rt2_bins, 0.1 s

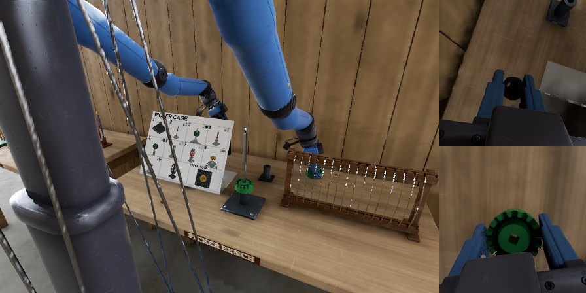R 615 -384 814, 6 -32 -95, -98 -18 0, 64. L 683 28 928, 5 -53 -85, -100 -9 0, 24. Base. Camera -331 -381 1309, 84 38 -40, 40 -92 -3

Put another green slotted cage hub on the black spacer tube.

0 128 128 135 128 128 128 107 128 128 135 128 128 128 255 128 128 128
